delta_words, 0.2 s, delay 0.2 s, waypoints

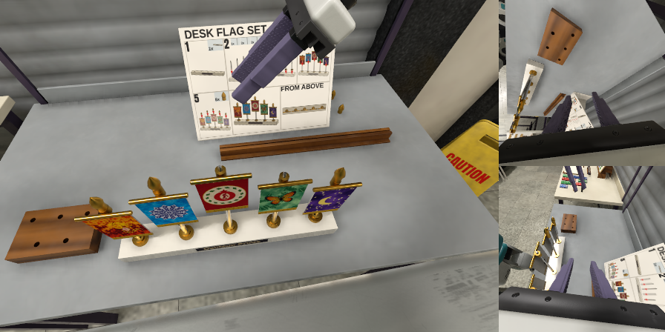R -12 229 321, -65 76 -3, -4 0 100, 41. L -472 284 243, 45 74 50, -75 0 66, 51. Base. Head -10 55. Camera 546, 0 82 57, 100 0 0

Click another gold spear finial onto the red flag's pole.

R right 115 down 27 away 57 cw 22 L right 0 tipaway 0 B500500500 E503499
